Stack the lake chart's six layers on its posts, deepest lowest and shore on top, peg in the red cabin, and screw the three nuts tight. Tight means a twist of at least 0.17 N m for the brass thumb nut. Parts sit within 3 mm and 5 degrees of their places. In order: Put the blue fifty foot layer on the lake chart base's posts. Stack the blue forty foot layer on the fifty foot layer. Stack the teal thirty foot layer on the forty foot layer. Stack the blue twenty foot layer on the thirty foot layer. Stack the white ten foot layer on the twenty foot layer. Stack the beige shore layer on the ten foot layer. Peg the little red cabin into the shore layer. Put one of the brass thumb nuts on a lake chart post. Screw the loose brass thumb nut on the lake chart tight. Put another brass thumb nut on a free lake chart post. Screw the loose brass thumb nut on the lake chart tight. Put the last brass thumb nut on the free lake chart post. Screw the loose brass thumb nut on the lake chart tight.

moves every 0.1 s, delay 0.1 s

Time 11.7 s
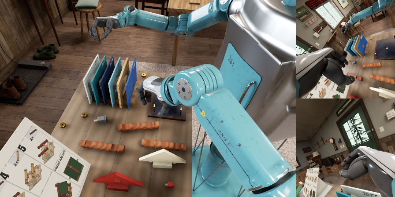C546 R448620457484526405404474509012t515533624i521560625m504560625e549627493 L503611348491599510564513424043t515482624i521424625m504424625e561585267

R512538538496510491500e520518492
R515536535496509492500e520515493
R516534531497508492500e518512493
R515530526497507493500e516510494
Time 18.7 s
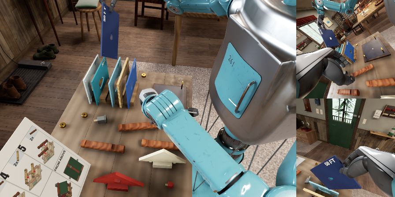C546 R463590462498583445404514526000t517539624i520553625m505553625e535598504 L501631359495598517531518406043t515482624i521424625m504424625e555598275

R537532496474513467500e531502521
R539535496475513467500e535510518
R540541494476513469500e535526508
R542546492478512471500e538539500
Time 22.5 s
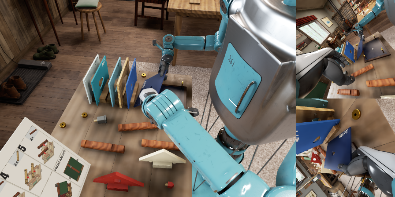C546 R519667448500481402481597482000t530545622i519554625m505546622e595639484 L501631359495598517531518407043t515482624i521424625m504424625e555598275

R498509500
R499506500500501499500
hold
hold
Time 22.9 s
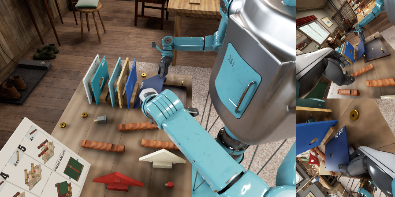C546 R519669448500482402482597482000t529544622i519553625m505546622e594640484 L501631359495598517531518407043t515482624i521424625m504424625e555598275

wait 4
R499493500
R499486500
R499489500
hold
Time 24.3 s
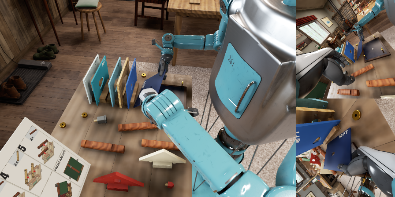C546 R519665448499482402483597482000t529545622i519554625m505546622e595639485 L501631359495598517531518407043t515482624i521424625m504424625e555598275

R499496500499500504500
R498499500499501506500
R498503499498501507500
hold
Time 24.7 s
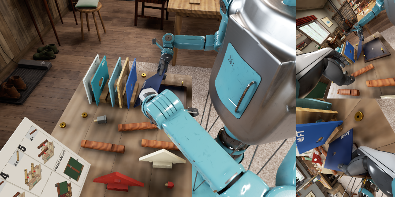C546 R518665448500480402475595481000t530545621i519553625m505546622e595640483 L501631359495598517531518406043t515482624i521424625m504424625e555598275

R499501500
hold
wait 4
R498503499
R497507499499501500500
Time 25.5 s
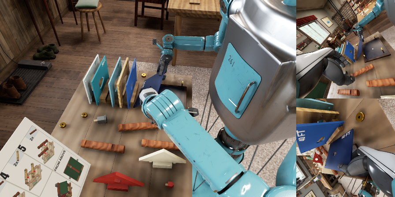C546 R518665448501480402474595480000t530545621i519553625m505546622e595640483 L501631359495598517531518407043t515482624i521424625m504424625e555598275

R498509500
R499509500
R499506500
hold
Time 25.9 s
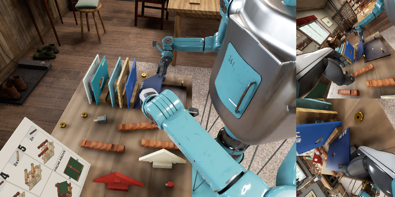C546 R518668447501479402474594480000t530544622i519553625m505546622e594640482 L501631359495598517531518406043t515482624i521424625m504424625e555598275

hold
hold
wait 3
R498493500
R498487500
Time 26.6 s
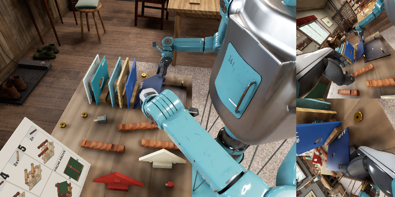C546 R518668447500479402474595480000t530544622i519553625m505546622e594640483 L501631359495598517531518407043t515482624i521424625m504424625e555598275

R499490500
R500496500
hold
hold
hold
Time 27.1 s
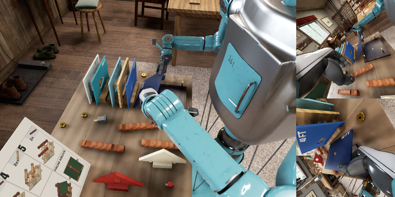C546 R517665447500479402475595480000t530545621i519553625m505546622e594640483 L501631359495598517531518407043t515482624i521424625m504424625e555598275

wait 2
R498499501503500502500
R496499502505500503500
R497499502504500502500
hold
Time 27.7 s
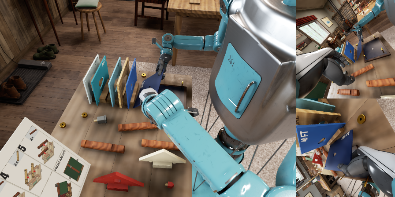C546 R516665448501484401473595484000t530545621i519553625m505546622e594639484 L501631359495598517531518407043t515482624i521424625m504424625e555598275

hold
hold
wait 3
R498500499499501498500
R497501499498502496500
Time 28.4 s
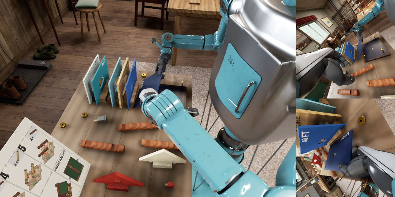C546 R516665448501484401474595484000t530545621i519553625m505546622e594639484 L501631359495598517531518407043t515482624i521424625m504424625e555598275

R498501499498501497500
hold
hold
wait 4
R500504500500502501500
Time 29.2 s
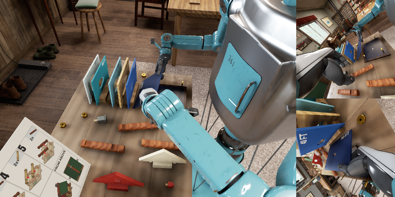C546 R516665448500482402476596482000t530545621i519553625m505546622e593640484 L501631359495598517531518406043t515482624i521424625m504424625e555598275

R500508500500504503500
R499510500
R498510500
R498507499
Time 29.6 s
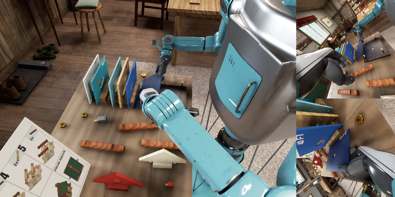C546 R516668448498482402473595483000t530544622i519552624m505546622e594640483 L501631359495598517531518406043t515482624i521424625m504424625e555598275

hold
hold
hold
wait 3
R498493499
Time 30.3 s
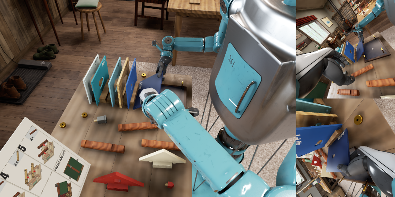C546 R516669448498482402473595483000t530543622i519552624m505546622e594640483 L501631359495598517531518406043t515482624i521424625m504424625e555598275

R498487499
R498490500
R500496501
hold
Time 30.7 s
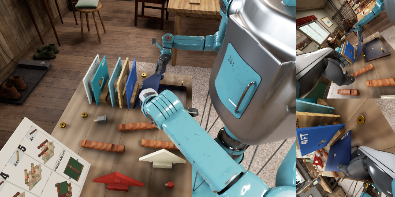C546 R516665448498482402474595483000t530545622i519553624m505546622e595640483 L501631359495598517531518407043t515482624i521424625m504424625e555598275

hold
hold
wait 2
R497502499499501504500
R495504499499502507500
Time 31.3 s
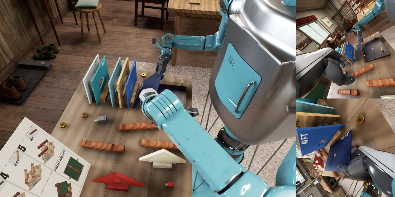C546 R516665448498481402472594483000t530545622i519553624m505546622e595640483 L501631359495598517531518406043t515482624i521424625m504424625e555598275

R496503499499502506500
hold
hold
hold
hold
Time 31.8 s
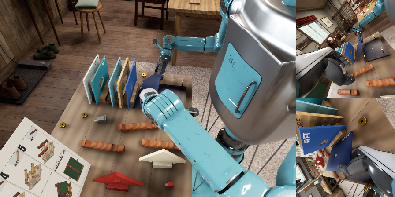C546 R515666447498481402467593483000t530545622i519552624m505546622e595641482 L501631359495598517531518406043t515482624i521424625m504424625e555598275

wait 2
R497495500
R497489500
R498485500
R499486501498501501500
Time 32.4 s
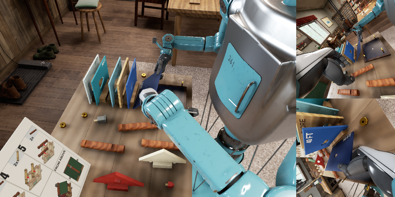C546 R515663447498481402468593483000t531545621i519553624m505546622e595640483 L501631359495598517531518407043t515482624i521424625m504424625e555598275

R499497501495502500500
R498508500492502499500
R498515500490502499500
R498516500491503499500
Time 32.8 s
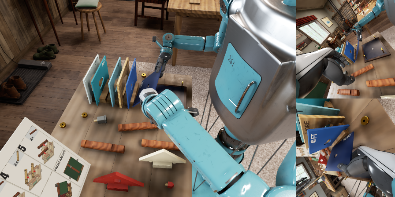C546 R514662448497474404469592476000t531545621i519552624m505546622e593641481 L501631359495598517531518407043t515482624i521424625m504424625e555598275

R498511500495503499500
R497507500
hold
hold
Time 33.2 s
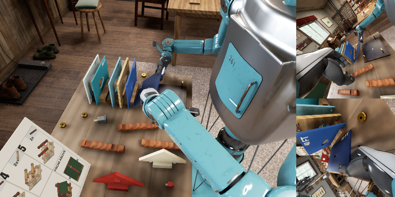C546 R515665448496468405470591471000t530543622i519551624m505546622e593642480 L501631359495598517531518406043t515482624i521424625m504424625e555598275

hold
hold
hold
R500498500
R504493500e509501494
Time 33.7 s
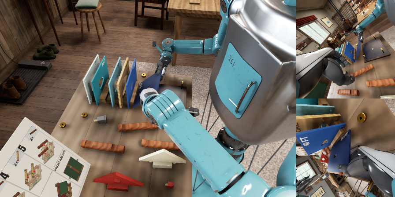C546 R515665448496469405470591472000t530543622i519552624m505546622e594642480 L501631359495598517531518407043t515482624i521424625m504424625e555598275

R508488499498502502500
R510485500498502504500
R511480500499501507500
R510475500501501510500
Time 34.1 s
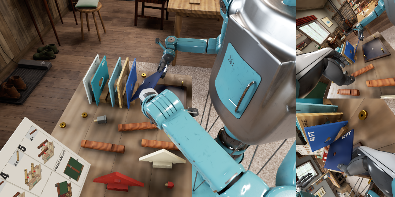C546 R519658448496468405465589471000t530545621i519553624m505546622e599641479 L501631359495598517531518407043t515482624i521424625m504424625e555598275

R509472500501501511500
R509471501501500510500
R509471501501500509500
R508470501500500508500
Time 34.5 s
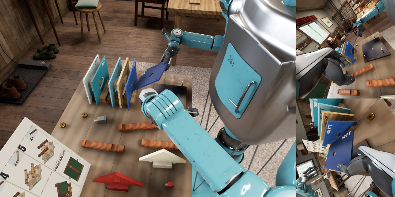C546 R523646448500470404452584474000t530545621i519553624m505546622e605639478 L501631359495598517531518407043t515482624i521424625m504424625e555598275

R507470501500500508500
R507471501501500508500
R507473501501500507500
R506476501500500506500e502499500
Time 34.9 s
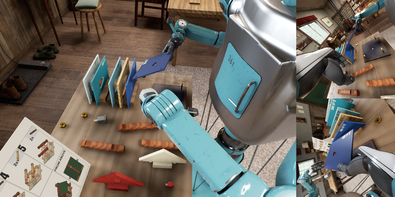C546 R526633448503473404443579476000t530545621i519553624m505546622e609637479 L501631359495598517531518407043t515482624i521424625m504424625e555598275

R503486501e499501499
R501495500e498501499
hold
R500500500500499501500
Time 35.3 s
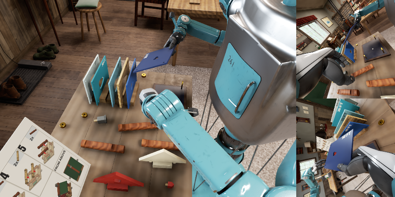C546 R527630448503473404441577476000t530545621i519553624m505546622e609637479 L501631359495598517531518407043t515482624i521424625m504424625e555598275

hold
hold
hold
R491502504503503504500
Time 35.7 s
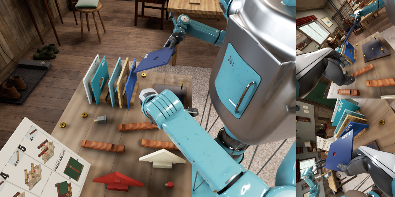C546 R527630448504473404440576476000t530545621i519553624m505546622e609637479 L501631359495598517531518407043t515482624i521424625m504424625e555598275

R482504508507506508500
R477505509509507510500
R476505509510507511500
R476506510510507511500
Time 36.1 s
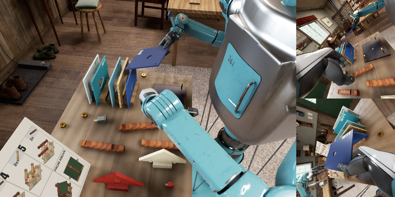C546 R518632452498485401429570491000t530545621i519553624m505546622e604639479 L501631359495598517531517407043t515482624i521424625m504424625e555598275

R476507511510507510500
R475508510509507510500
R474509510508507509500
R475510510507506508500
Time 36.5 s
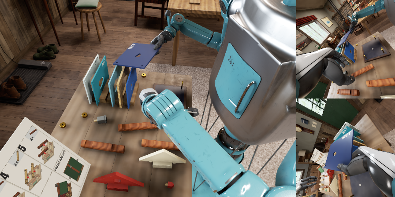C546 R505637457488499401419558509000t530545621i519553624m505546622e599641479 L501631359495598517531517407043t515482624i521424625m504424625e555598275

R477511509506505506500
R481514507505503505500
R486517505503502503500
R492517503502502502500
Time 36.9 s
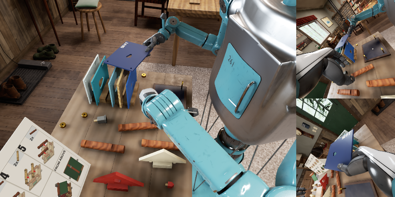C546 R498643460485504401416553515000t530545621i519553624m505546622e593643478 L501631359495598517531517406043t515482624i521424625m504424625e555598275

R497516501
R500510501
hold
R500500500
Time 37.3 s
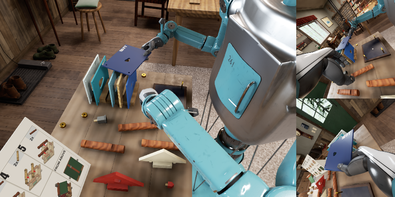C546 R497647461484505401416552517000t530545621i519553624m505546622e593643477 L501631359495598517531518406043t515482624i521424625m504424625e555598275

hold
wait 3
R500503500
R500506500
R500507500
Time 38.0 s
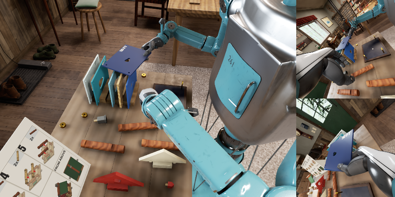C546 R497648460484505401416552517000t530545621i519553624m505546622e593643477 L501631359495598517531518407043t515482624i521424625m504424625e555598275

R500506500
R500504500
hold
hold
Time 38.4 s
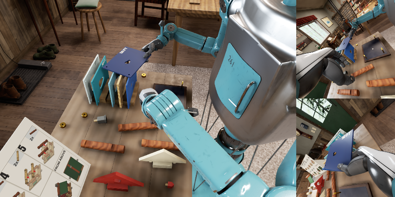C546 R497650461484505401416552517000t530545621i519553624m505546622e593644476 L501631359495598517531518407043t515482624i521424625m504424625e555598275

hold
Rt509489500i499509501m499511502
Rt513483499i498509501
Rt513484498i497509500m499512502
Rt510488498i497509499m499513502
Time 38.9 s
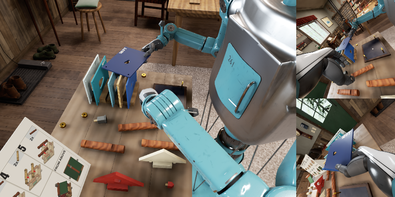C546 R497650461484505401416552517011t541532621i518560625m504556624e593644476 L501631359495598517531518407043t515482624i521424625m504424625e555598275

Rt498500501i500509499
Rt492503503i503505500
Rt489504504i504501501
Rt492502503
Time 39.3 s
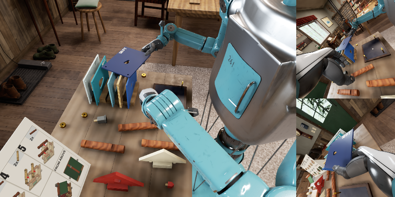C546 R497650461484505401416552517020t537532623i519567624m504566625e593644476 L501631359495598517531518407043t515482624i521424625m504424625e555598275

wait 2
Rt499500500
hold
R501500501
R505500510i501500500
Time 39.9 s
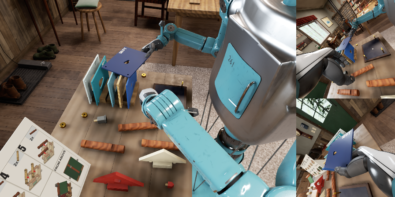C546 R497650461484505401416552517019t532532624i520566625m504566625e593644476 L501631359495598517531518407043t515482624i521424625m504424625e555598275

R510500519
R512500524
R513500524
R511500523500500498500
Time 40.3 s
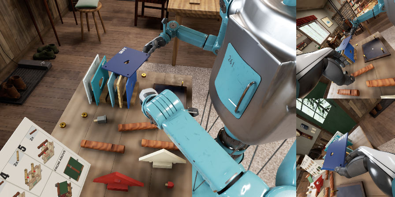C546 R502650470483505402416552517019t532532624i521566625m504566625e595642480 L501631359495598517531518407043t515482624i521424625m504424625e555598275

R507499522499501495500
R499499519499503488500
R492499514498504481500e490490519
R487499511498504478500
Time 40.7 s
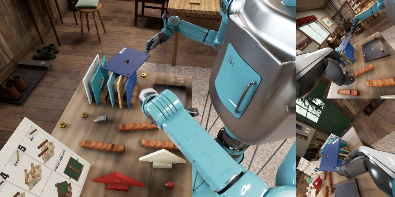C546 R502650479480506402430569518019t532532624i521566625m504566625e594638487 L501631359495598517531518407043t515482624i521424625m504424625e555598275

R485498510498504476500
R485498510498505475500
R484498509498505475500
R483497506498505476500
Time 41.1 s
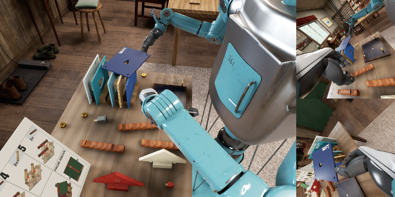C546 R496649482477510403457588519019t532532624i521566625m504566625e586631497 L501631359495598517531518407043t515482624i521424625m504424625e555598275

R482498505498505476500
R482498504498505476500
R483498504498505478500
R486498503499504482500
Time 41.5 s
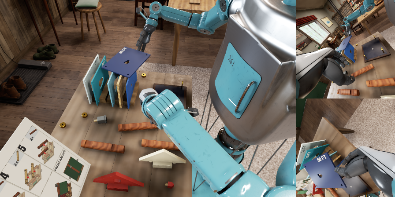C546 R488649484475515404491598518019t532532624i521566625m504566625e573623505 L501631359495598517531517406043t515482624i521424625m504424625e555598275

R489498502499503486500
R494499501500502492500
hold
R500500500500500500500
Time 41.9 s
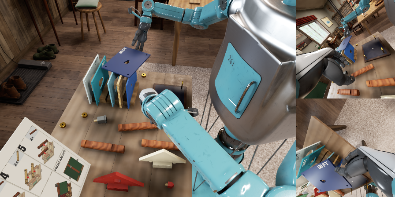C546 R485648485474518405505598517019t532532624i521566625m504566625e567620507 L501631359495598517531518406043t515482624i521424625m504424625e555598275

hold
R500500500
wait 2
R495500492t483501500i500497500m500495500
R491500483
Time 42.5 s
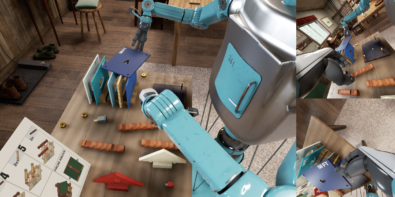C546 R484648484474517405505598517018t529532624i521565625m504566625e566620506 L501631359495598517531518406043t515482624i521424625m504424625e555598275

R490500481i500497500
R492500484i500496500m500497500
R496500492t499504499i500499500m501499500
R498500497t499500500
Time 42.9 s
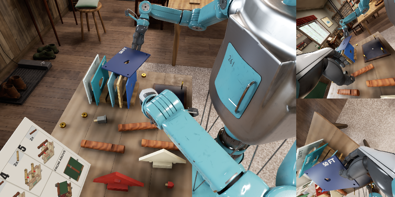C546 R481648477474517405505598517012t515534624i521561625m504561625e564621505 L501631359495598517531517406043t515482624i521424625m504424625e555598275

Rt500502500i500499500m500499500
R500500500t501507498i499495499m500497499
Rt500502500i500496500m500497500
R501500501498500501500t500502500m500495500
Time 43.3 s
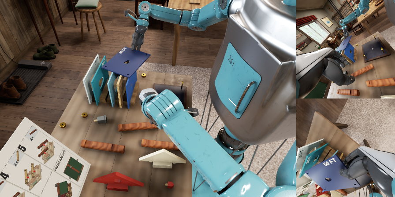C546 R481648477474517405505598517005t516538623i521558625m504559625e564621505 L501631359495598517531518406043t515482624i521424625m504424625e555598275

R500501501497500501500t499495502i500498501
R500501500496500501500t500496501i500496500m500495500
R500501500495500501500i500496500m500501499
R500501500495500501500i500495500m500502500
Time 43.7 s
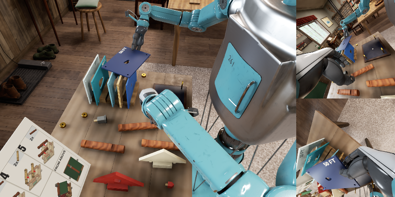C546 R481649477474511404503599511006t515534625i521555625m504555625e564623504 L501631359495598517531518407043t515482624i521424625m504424625e555598275

R500501500496500501500i500496500
R500500500t500508497i499496498m500497499
Rt502523492i499488494m500492497
Rt504535483i498480488m501487494
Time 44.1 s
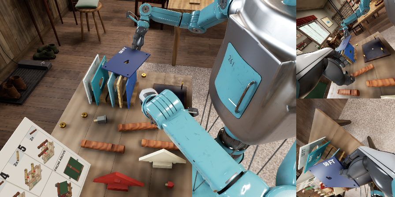C546 R481649477474508404502600507002t515537623i521553625m504555624e564623503 L501631359495598517531518407043t515482624i521424625m504424625e555598275

Rt505535482i498476487m501488494
Rt506533482i498476486
hold
hold
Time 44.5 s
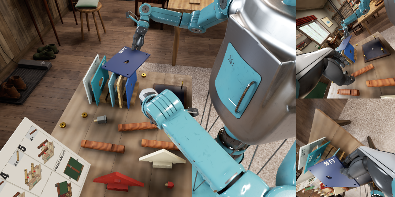C546 R481649477474508404502600507000t516539623i521553625m505554624e564623503 L501631359495598517531518407043t515482624i521424625m504424625e555598275

hold
hold
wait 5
R500499500495500502500
R500498500490500503500
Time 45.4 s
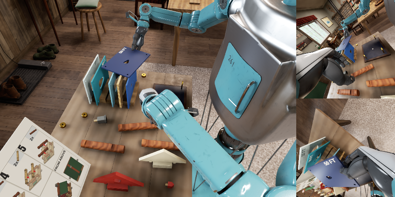C546 R481648477474507404502600507000t516539623i521553625m505554624e564624502 L501631359495598517531518407043t515482624i521424625m504424625e555598275

R500498501489500503500
R500496500489500503500
R500491500489500502500
R500486500490500502500
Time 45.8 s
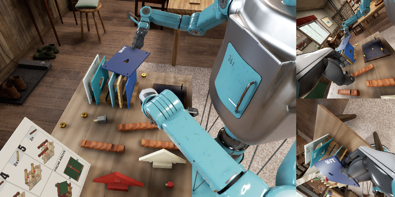C546 R481646477474490404497599490000t516538623i520553624m505553624e563626500 L501631359495598517531518407043t515482624i521424625m504424625e555598275

R500484500490500503500
R500484500491500503500
R500490499494500502500
hold
